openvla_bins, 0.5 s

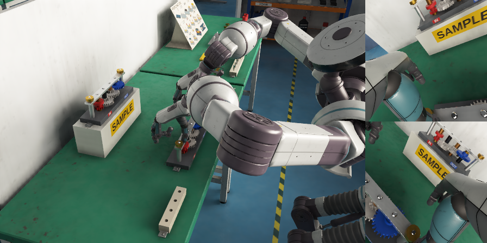R 25 -70 1506, -1 84 55, -100 2 -4, 58, tips 21 2 153, 21 107 154, 9 54 93. L -49 65 1299, 0 84 54, 100 -2 4, 55, tips 24 -5 153, 21 -107 154, 9 -54 93. Base. Camera 877, 0 -84 -55

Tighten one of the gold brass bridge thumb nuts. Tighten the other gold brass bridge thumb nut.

133 133 120 128 128 128 88 128 133 128 128 128 128 128 128 128 132 132 121 128 128 128 84 127 125 128 128 128 128 128 128 128 128 128 128
